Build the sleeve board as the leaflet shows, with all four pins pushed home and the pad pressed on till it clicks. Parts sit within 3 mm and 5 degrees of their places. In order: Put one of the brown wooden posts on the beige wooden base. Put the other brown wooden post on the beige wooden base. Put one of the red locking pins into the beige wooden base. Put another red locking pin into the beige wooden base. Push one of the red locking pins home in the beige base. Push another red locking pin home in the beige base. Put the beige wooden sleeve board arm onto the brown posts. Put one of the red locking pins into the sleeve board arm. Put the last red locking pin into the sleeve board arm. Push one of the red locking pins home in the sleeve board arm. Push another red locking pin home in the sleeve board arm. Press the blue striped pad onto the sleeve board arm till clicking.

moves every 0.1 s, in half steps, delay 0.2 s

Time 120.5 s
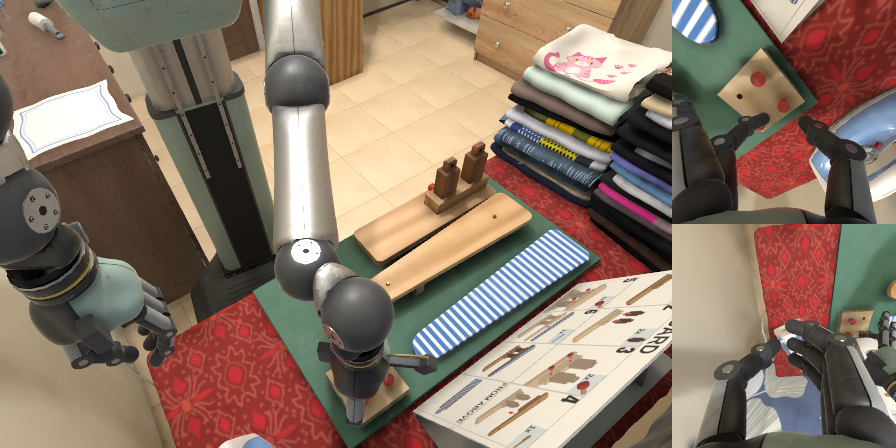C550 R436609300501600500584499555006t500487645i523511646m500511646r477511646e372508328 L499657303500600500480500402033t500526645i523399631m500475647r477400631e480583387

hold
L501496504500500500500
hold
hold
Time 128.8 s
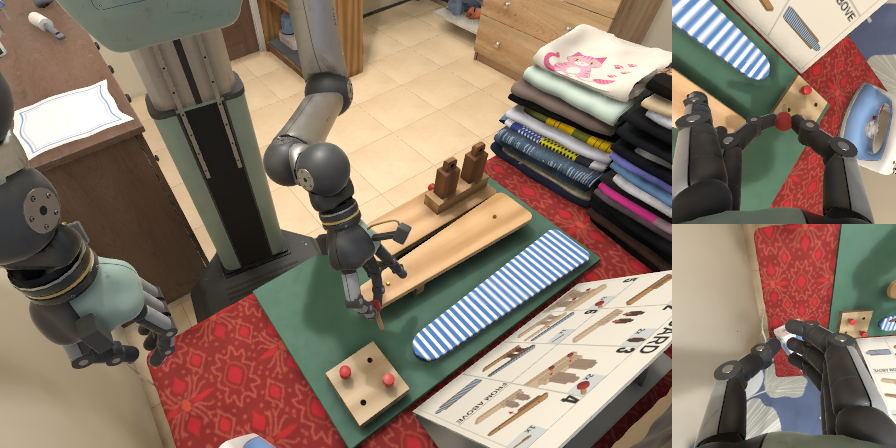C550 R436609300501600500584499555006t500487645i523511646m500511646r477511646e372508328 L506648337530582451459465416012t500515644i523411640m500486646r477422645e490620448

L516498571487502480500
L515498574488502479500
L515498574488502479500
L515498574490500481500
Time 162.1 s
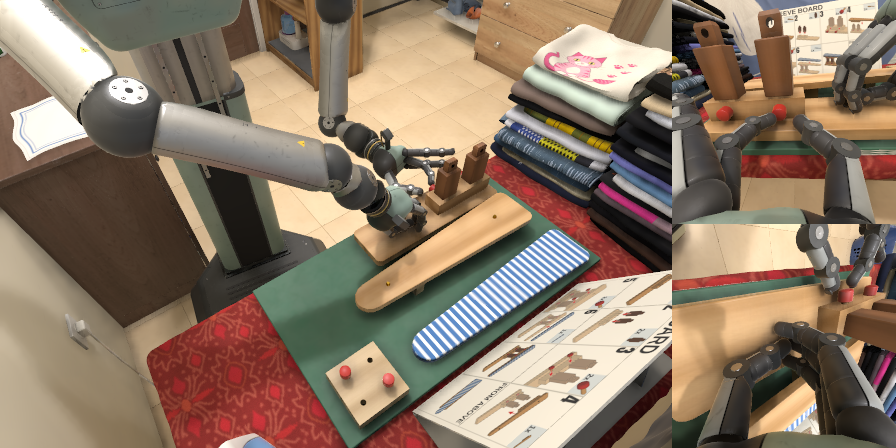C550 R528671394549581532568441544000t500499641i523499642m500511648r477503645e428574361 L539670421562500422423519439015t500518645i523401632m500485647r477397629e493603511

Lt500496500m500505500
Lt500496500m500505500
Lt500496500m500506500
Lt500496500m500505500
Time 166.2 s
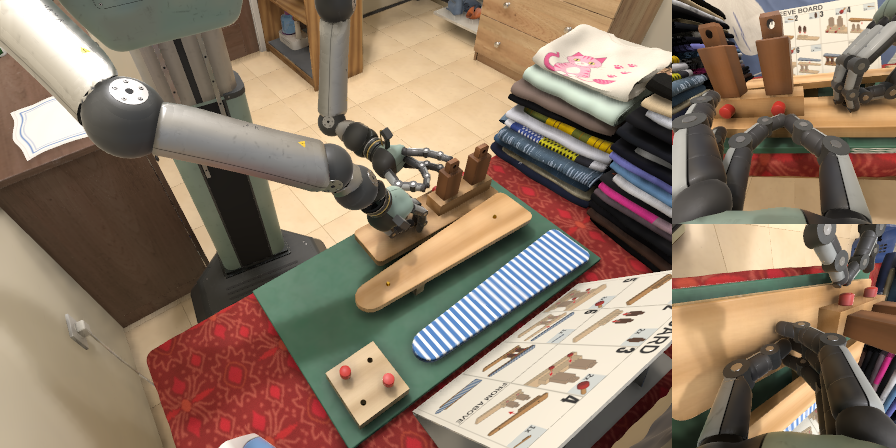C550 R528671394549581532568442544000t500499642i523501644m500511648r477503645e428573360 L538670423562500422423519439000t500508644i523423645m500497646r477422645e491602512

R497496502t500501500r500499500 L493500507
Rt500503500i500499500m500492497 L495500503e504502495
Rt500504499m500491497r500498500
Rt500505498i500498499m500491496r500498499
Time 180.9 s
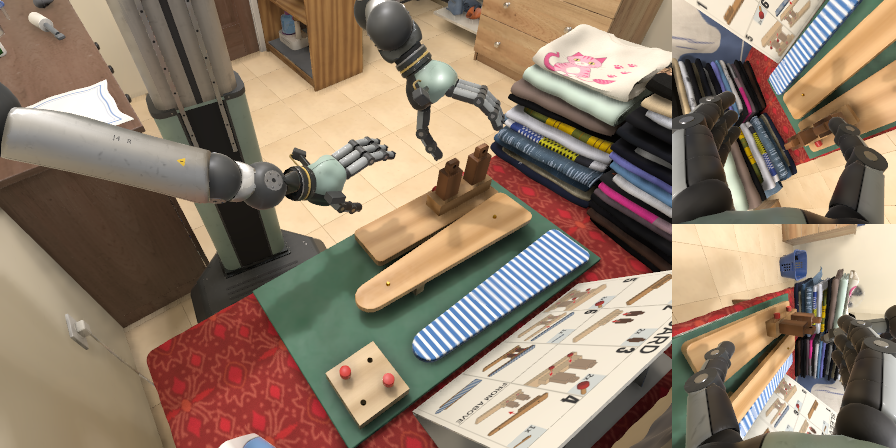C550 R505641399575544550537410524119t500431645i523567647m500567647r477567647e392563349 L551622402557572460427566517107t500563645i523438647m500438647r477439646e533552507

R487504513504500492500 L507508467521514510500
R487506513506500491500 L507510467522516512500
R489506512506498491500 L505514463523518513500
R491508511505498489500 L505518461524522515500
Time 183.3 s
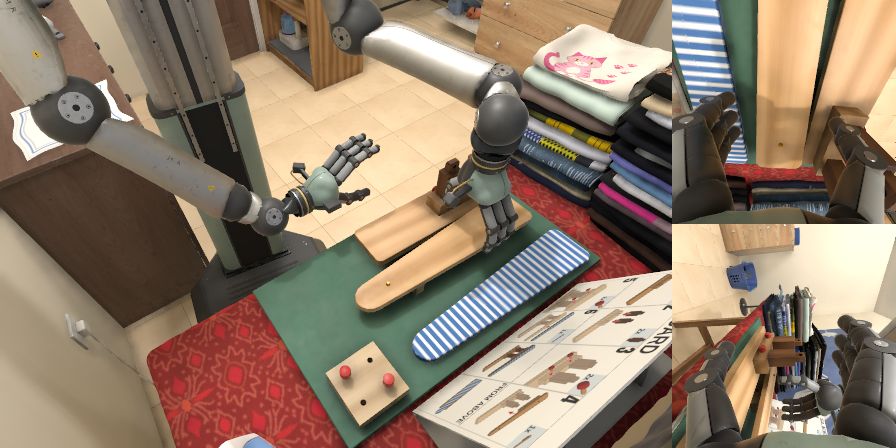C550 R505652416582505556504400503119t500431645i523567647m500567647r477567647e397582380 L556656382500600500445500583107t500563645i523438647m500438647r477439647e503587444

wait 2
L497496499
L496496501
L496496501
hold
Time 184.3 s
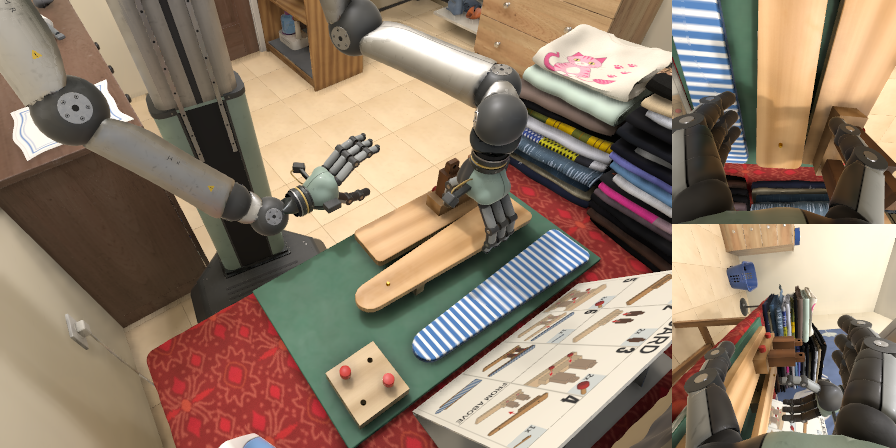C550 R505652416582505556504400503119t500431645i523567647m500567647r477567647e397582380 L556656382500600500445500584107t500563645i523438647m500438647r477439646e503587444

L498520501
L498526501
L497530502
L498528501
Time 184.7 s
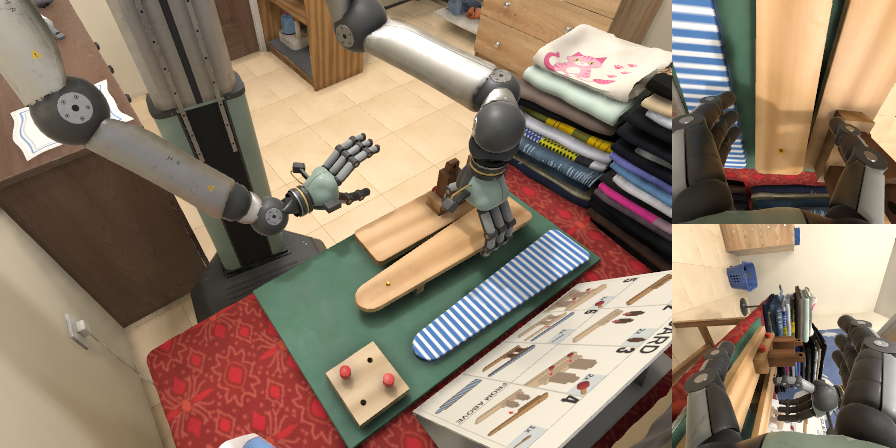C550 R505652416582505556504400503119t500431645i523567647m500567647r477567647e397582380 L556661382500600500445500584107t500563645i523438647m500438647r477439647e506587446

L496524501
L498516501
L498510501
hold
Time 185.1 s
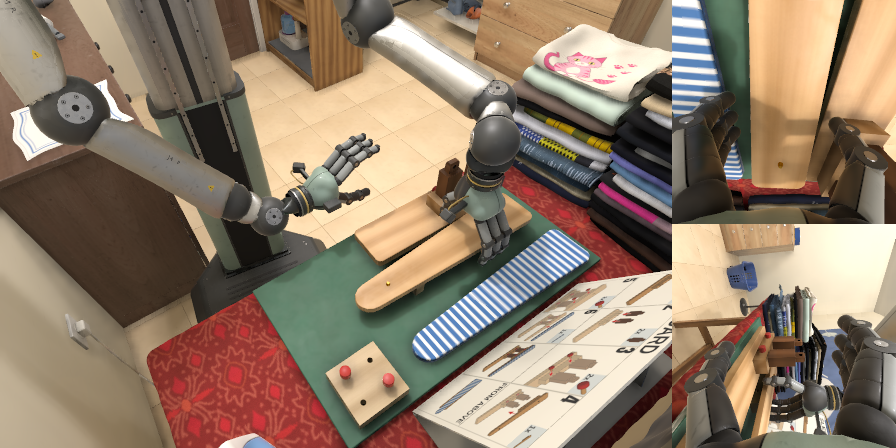C550 R505652416582505556504400503119t500431645i523567647m500567647r477567647e397582380 L556667382500600500445500583107t500563645i523438647m500438647r477439647e508586448

hold
hold
L497498502t500496500i500504500m500504500r500504500
Lt500495500i500505500m500505500r500505500
Li500505500m500505500r500505500
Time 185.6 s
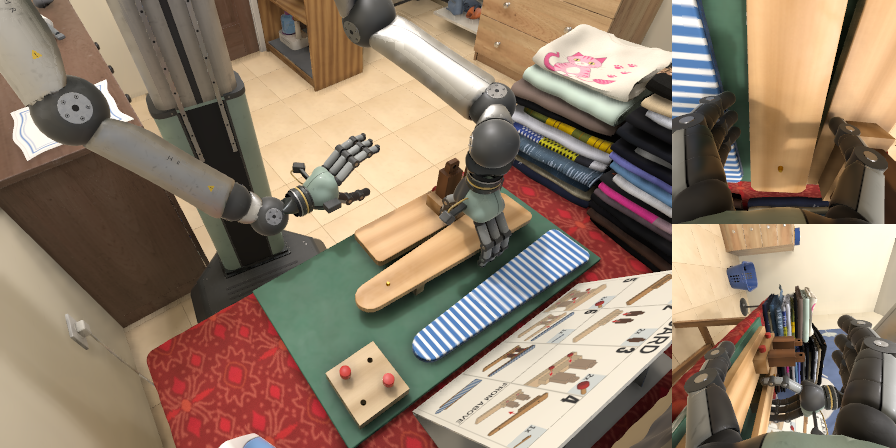C550 R505652416582505556504400503119t500431645i523567647m500567647r477567647e397582380 L556668382500600500445500584106t500563645i523439647m500439647r477439646e509586448

Lt500497500i500505500m500505500r500505500
Lt500498500i500505500m500505500r500505500
Lt500497500i500505500m500505500r500505500
Lt500497500i500505500m500505500r500506500
Lt500496500i500505500m500505500r500506500
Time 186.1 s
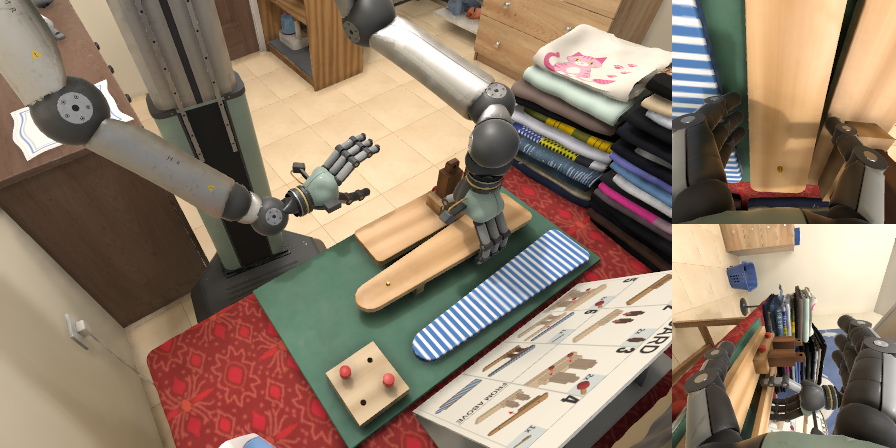C550 R505652416582505556504400503119t500431645i523567647m500567647r477567647e397582380 L556668382500600500445500584094t500558645i523446646m500446646r477447646e508586448

Lt500496500i500505500m500505500r500506500
Lt500495500i500505500m500505500r500506500
Lt500495500i500505500m500505500r500501500
Lt500495500i500505500m500505500
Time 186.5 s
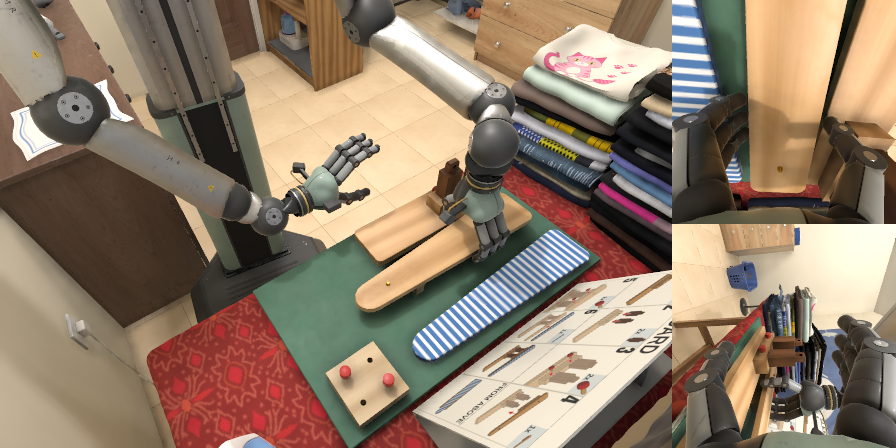C550 R505652416582505556504400503119t500431645i523567647m500567647r477567647e397582380 L556668382500600500445500584085t500555645i523452646m500452646r477452646e508586448

Lt500495500i500505500m500501500
Lt500495500i500505500
Li500502500m500503500r500503500
Lt500488500i500507500m500508500r500508500
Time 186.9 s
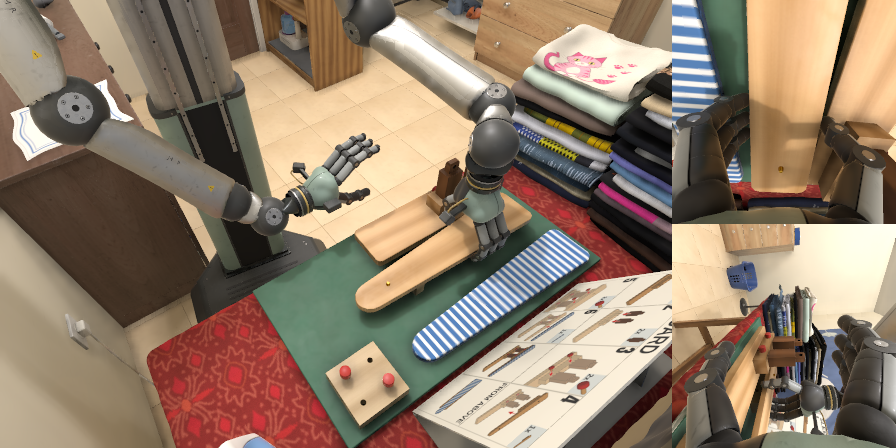C550 R505652416582505556504400503119t500431645i523567647m500567647r477567647e397582380 L556668382500600500445500583078t500550645i523456646m500454646r477453646e509586448

Lt500479499i500512500m500513500r500512500
Lt500476498i500514499m500514499r500513500
Lt500475497i500515499m500515499r500514499
Lr500514499
Lm500515499
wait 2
L498492501
L497484502
L498472501
L497462499
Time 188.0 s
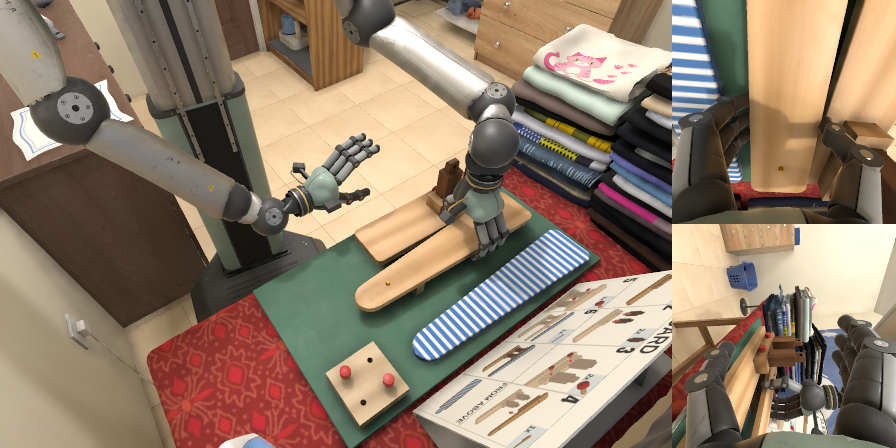C550 R505652416582505556504400503119t500431645i523567647m500567647r477567647e397582380 L556666382500600500445500583075t500548645i523457647m500456647r477455646e508586448

L497454499
L497450499
L498452501
L499454503
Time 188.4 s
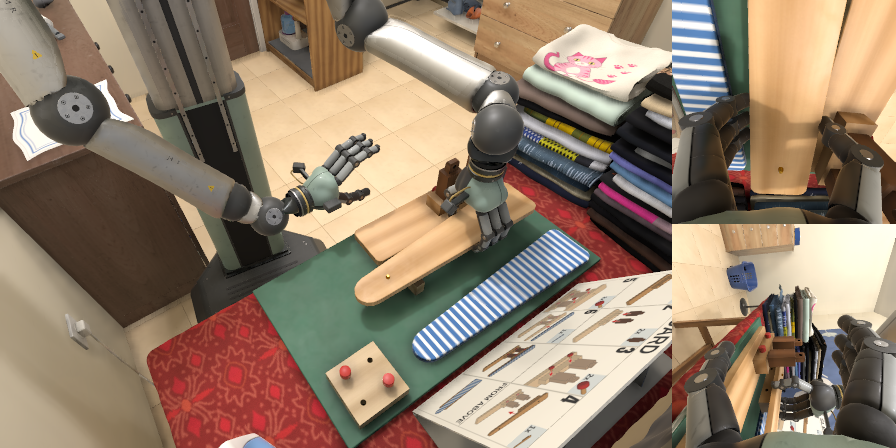C550 R505652416582505556504400503119t500431645i523567647m500567647r477567647e397582380 L555657382501600500445500584075t500548645i523457647m500456647r477455646e503587445

L501452504
L502452506
L501454509500502500500
L501454509
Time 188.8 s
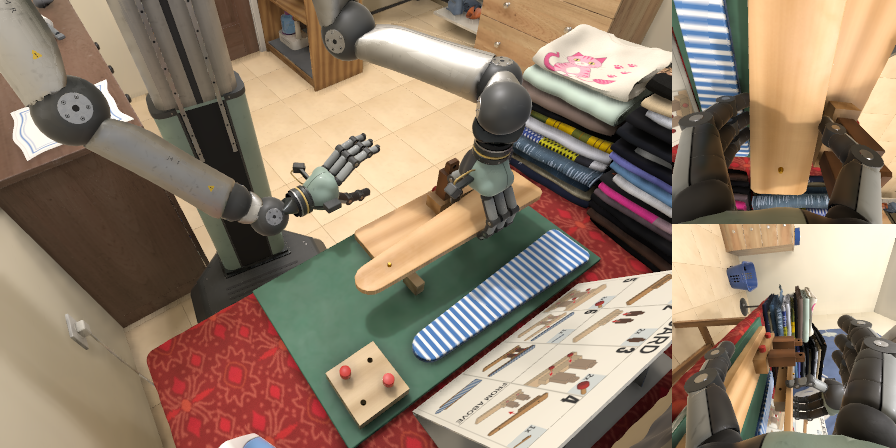C550 R505652416582505556504400503119t500431645i523567647m500567647r477567647e397582380 L556649383500600500445500584075t500548645i523457647m500456647r477455646e497588438

L502454511
L505454511e479494468
L503456512501502502500
L503456515e482496481
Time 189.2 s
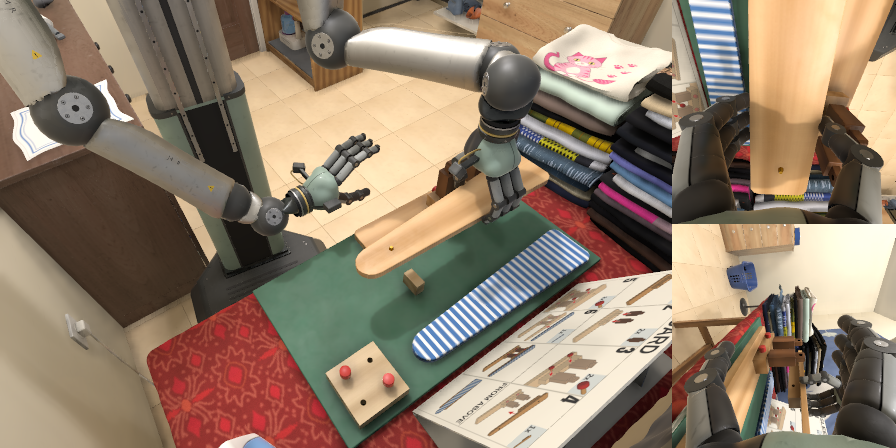C550 R505652416582505556504400503119t500431645i523567647m500567647r477567647e397582380 L557640385500600499446501584075t500548645i523457647m500456647r477455646e491587431

L500458519500502500500
L499458524502502499500
L498462523e487498492
L499468520500502500500
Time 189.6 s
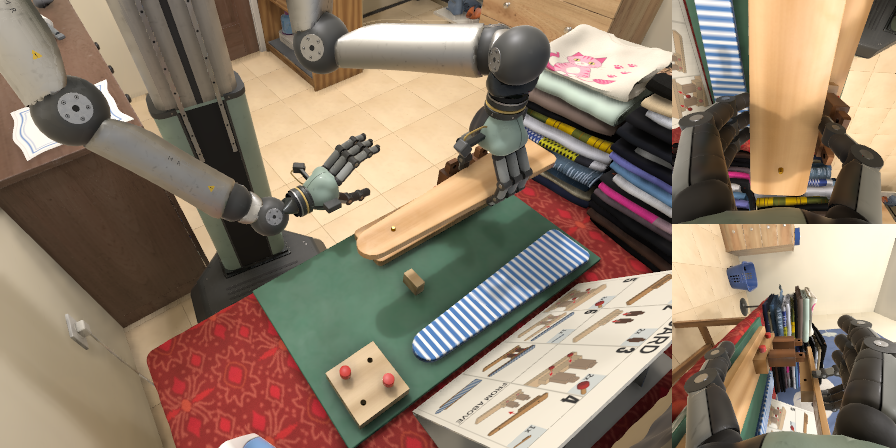C550 R505652416582505556504400503119t500431645i523567647m500567647r477567647e397582380 L558632389500600500447500585074t500548645i523457647m500456647r477455646e486586426

L498478518e495502503
L499482513
L498488508
hold
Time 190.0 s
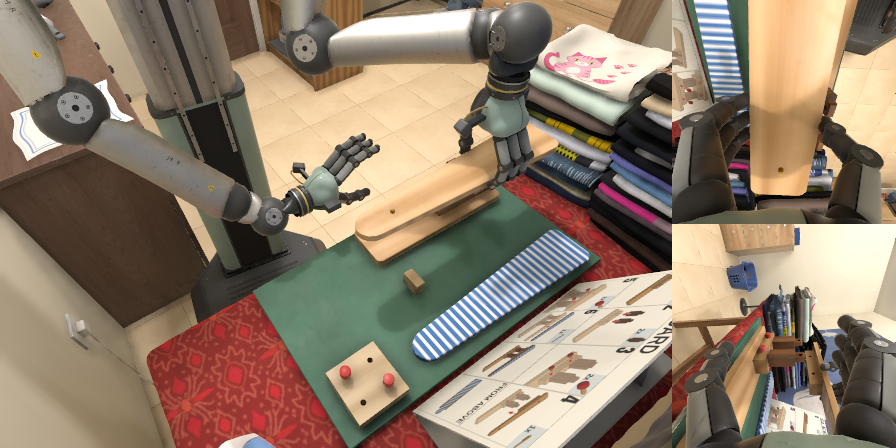C550 R505652416582505556504400503119t500431645i523567647m500567647r477567647e397582380 L558627392500600500448500585074t500548645i523457647m500456647r477455646e484586427

hold
hold
Le504508521
Le505514537
Le508514541
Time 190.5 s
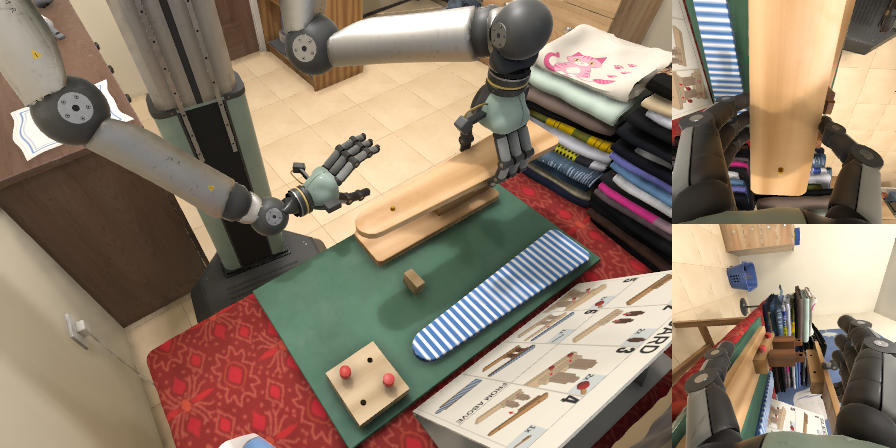C550 R505652416582505556504400503119t500431645i523567647m500567647r477567647e397582380 L558627392500600500448500585074t500548645i523457647m500456647r477455646e484587428

Le509510535
Le509508535
Le510508534
Le514508532
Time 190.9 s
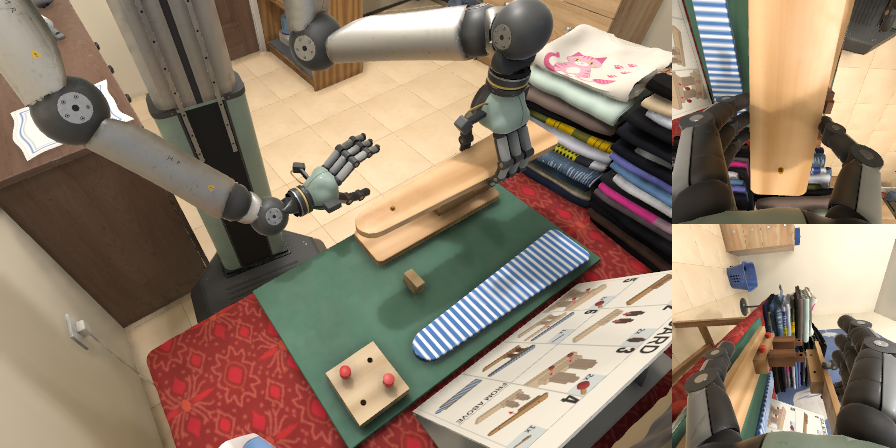C550 R505652416582505556504400503119t500431645i523567647m500567647r477567647e397582380 L558627393500600500448500585074t500548645i523457647m500456647r477455646e485589437

Le515506531
Le517504529
Le518502527
L496494505
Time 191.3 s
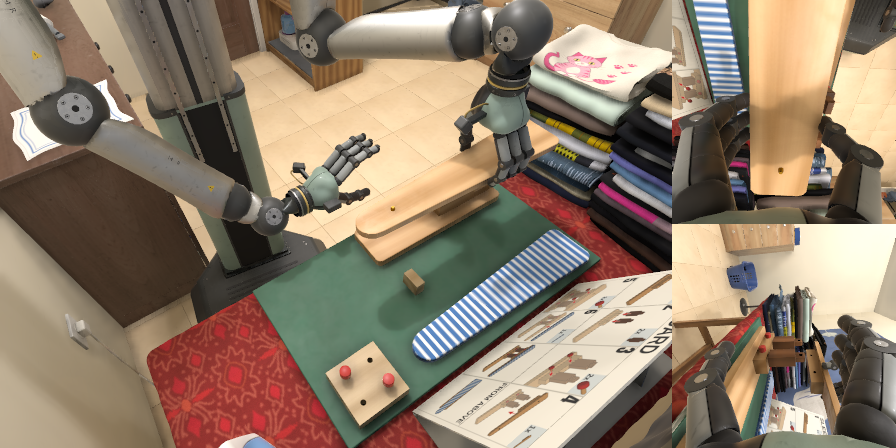C550 R505652416582505556504400503119t500431645i523567647m500567647r477567647e397582380 L558627393500600500448500585074t500548645i523457647m500456647r477455646e487591444

L493494512
L488492518498500501500
L484492523499500503500
R497498502 L483494528499502503500
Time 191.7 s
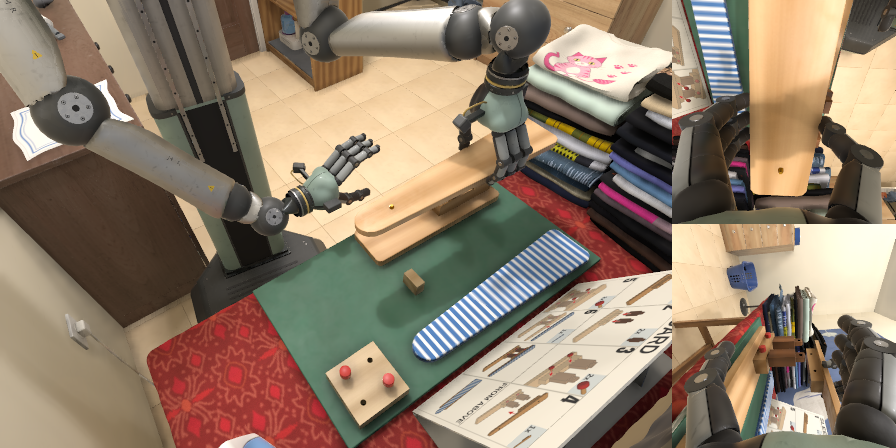C550 R505652416582505556504400503119t500431645i523567647m500567647r477567647e397582380 L557627395500600500448500585074t500548645i523457647m500456647r477455646e487591447

L484494530499502503500
L482496531499500503500
L481496529499500503500
L480498532
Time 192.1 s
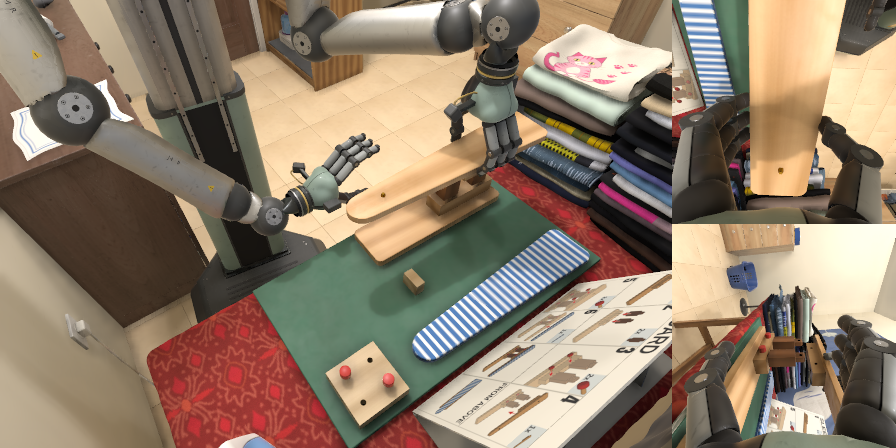C550 R505652416582505556504400503119t500431645i523567647m500567647r477567647e397582380 L554627400498600499449499586074t500548645i523457647m500456647r477455646e482592449

L482498531
L483498528
L484498523
L488498518
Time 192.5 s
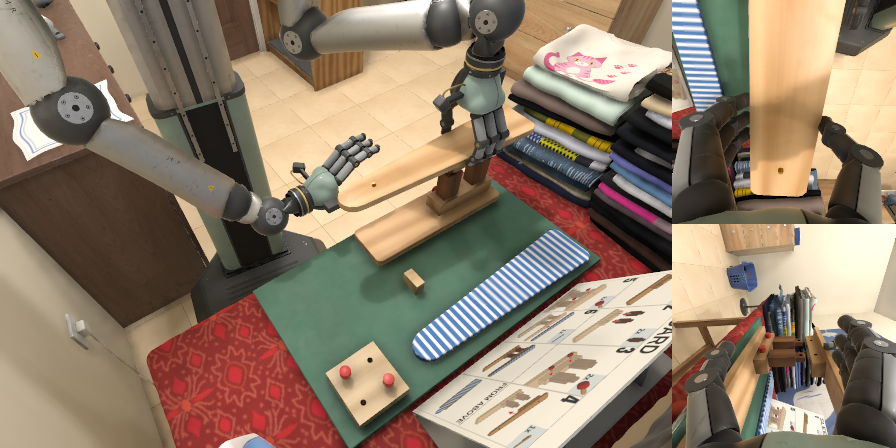C550 R505652416582505556504400503119t500431645i523567647m500567647r477567647e397582380 L551627407497600499449499586074t500548645i523457647m500456647r477455646e477592452

L492498513
L494496506
hold
L496496501
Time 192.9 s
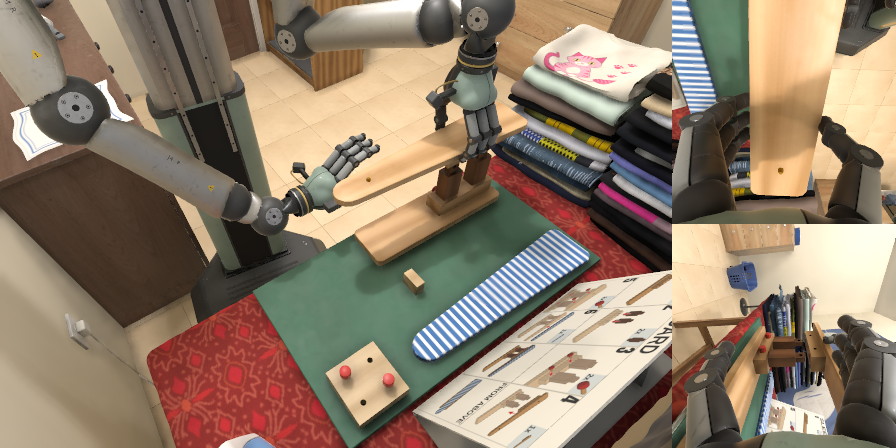C550 R505652416582505556504400503119t500431645i523567647m500567647r477567647e397582380 L549628409497600499449499586074t500548645i523457647m500456647r477455646e475593453

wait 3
L498496501
L499498498498498501500
L498502497
L496504498
L497504499
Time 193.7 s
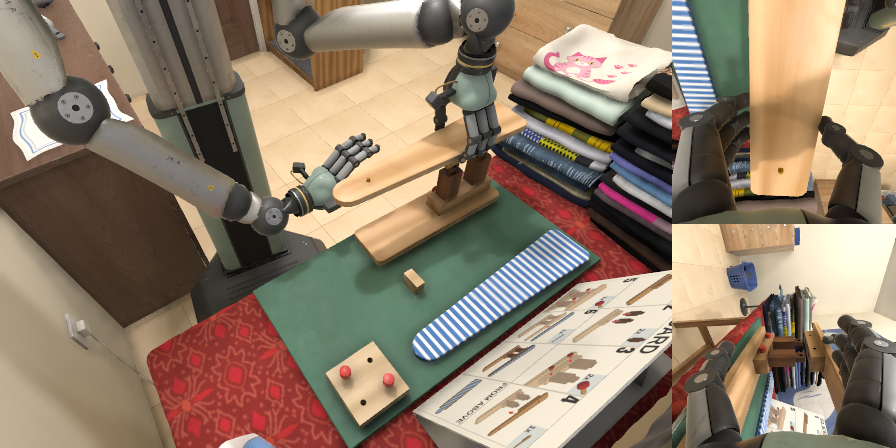C550 R505652416582505556504400503119t500431645i523567647m500567647r477567647e397582380 L549628409497600499448499585074t500548645i523457647m500456647r477455646e475593453

L497502502
L497502502
L497504502
L498506501
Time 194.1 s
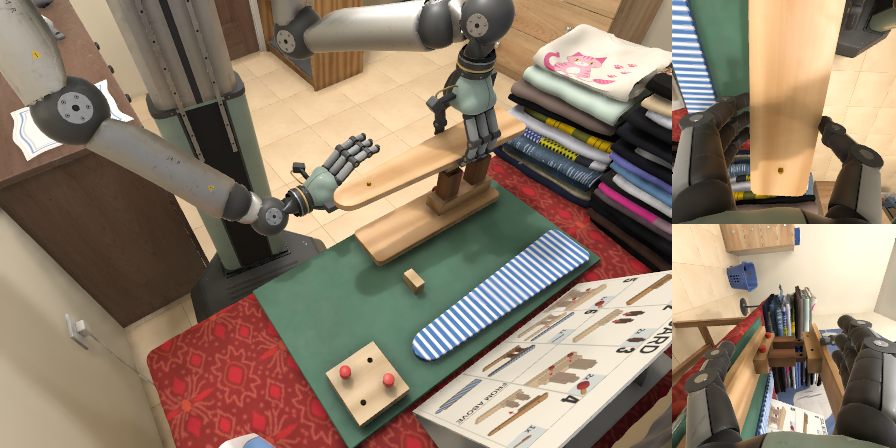C550 R505652416582505556504400503119t500431645i523567647m500567647r477567647e397582380 L549630409497600499448499585074t500548645i523457647m500456647r477455646e475593453

L498506501
L497506502
L497506502
L497506502
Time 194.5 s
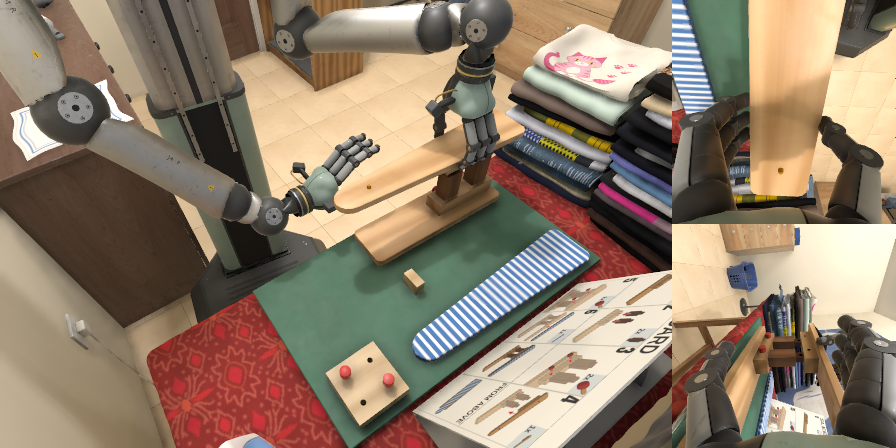C550 R505652416582505556504400503119t500431645i523567647m500567647r477567647e397582380 L549632409497600499448499585074t500548645i523457647m500456647r477455646e474593454

L498506501
L497506499
L497506502
L497506502
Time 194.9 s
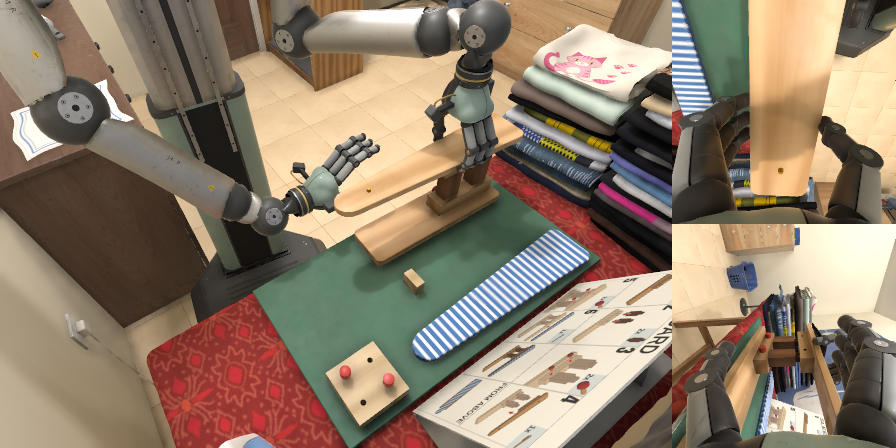C550 R505652416582505556504400503119t500431645i523567647m500567647r477567647e397582380 L549635409497600499448499585074t500548645i523457647m500456647r477455646e474593454

L498506501
L497504499
hold
hold
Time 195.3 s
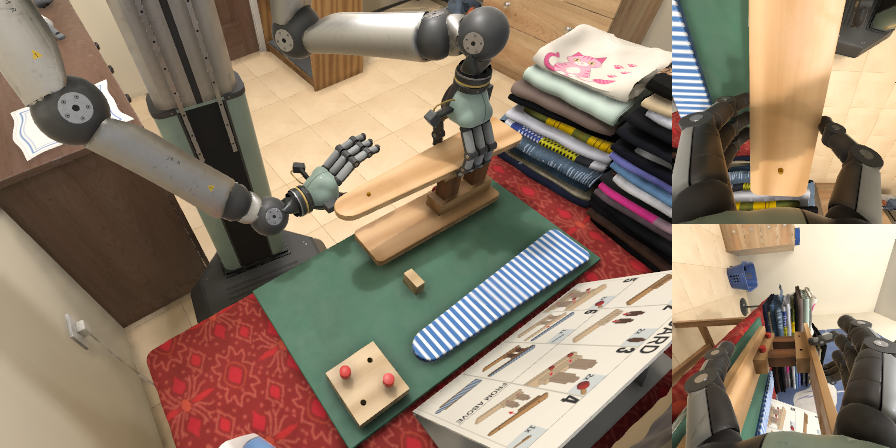C550 R505652416582505556504400503119t500431645i523567647m500567647r477567647e397582380 L549637409497600499448499585074t500548645i523457647m500456647r477455646e474593454

L498500501
L498502501
hold
L497504502
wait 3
L498506501
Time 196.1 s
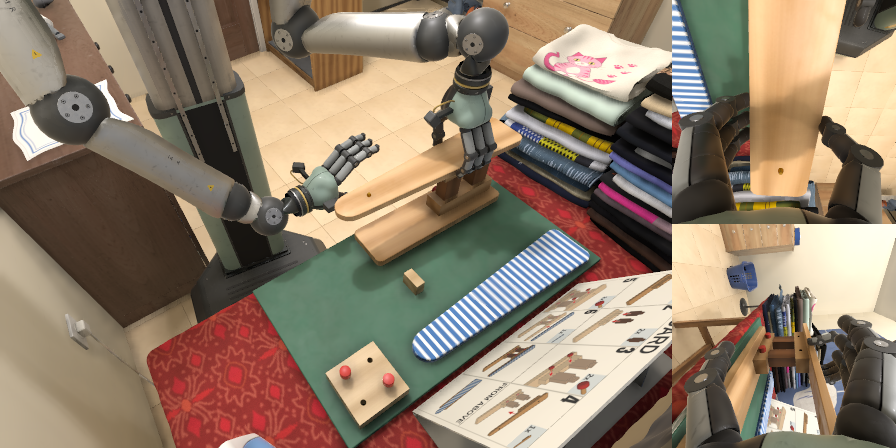C550 R505652416582505556504400503119t500431645i523567647m500567647r477567647e397582380 L549637409497600498448500585074t500548645i523457647m500456647r477455646e474593454

hold
L497504502
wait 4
L498496501500500500500
hold
hold
hold
L497494502
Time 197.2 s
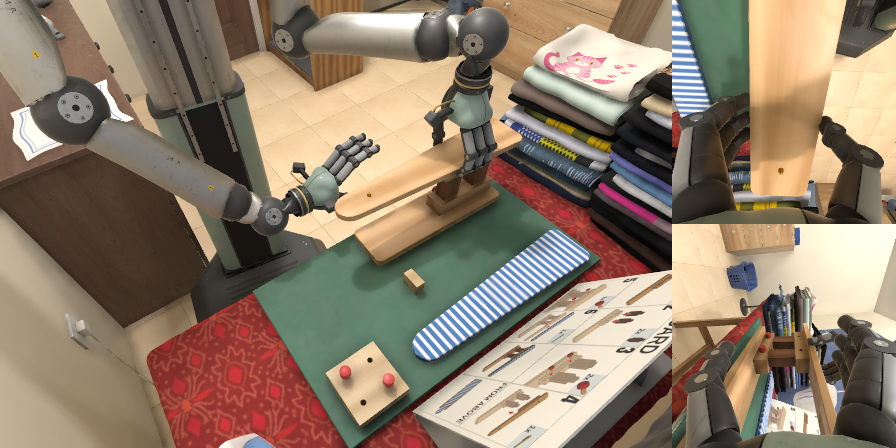C550 R505652416582505556504400503119t500431645i523567647m500567647r477567647e397582380 L549637409497600498448500585074t500548645i523457647m500456647r477455646e474593454

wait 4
L497498499t500487499i500507499m500507499r500507500
Lt500500499i500500501m500500501r500500501
Lt500501500i500499500m500499500r500499500
Li500499500
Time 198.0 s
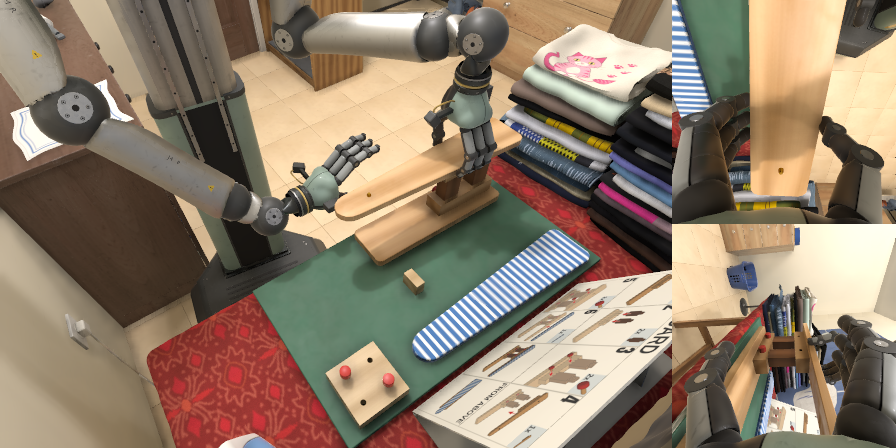C550 R505652416582505556504400503119t500431645i523567647m500567647r477567647e397582380 L549637409497600498448500585077t500550644i523456647m500455647r477454647e474593455

Lt500500501i500499500m500499500r500499500
Lt500500501i500499500r500499500
Lt500504500i500495500m500495500r500495500
Lt500508500i500490500m500491500r500492500
Lt500511500i500488500m500489500r500490500
Lt500510500i500488500m500489500r500490500
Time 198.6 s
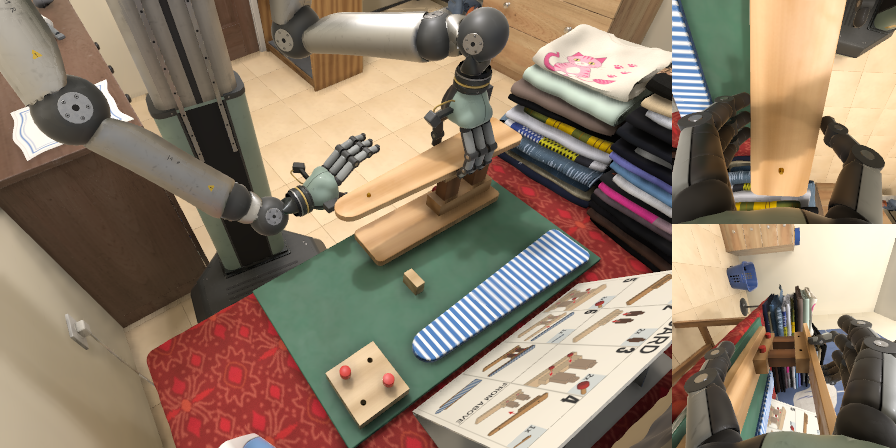C550 R505652416582505556504400503119t500431645i523567647m500567647r477567647e397582380 L549637409497600498448500585083t500553645i523453647m500452647r477451647e474593454

Lt500505500
hold
hold
hold
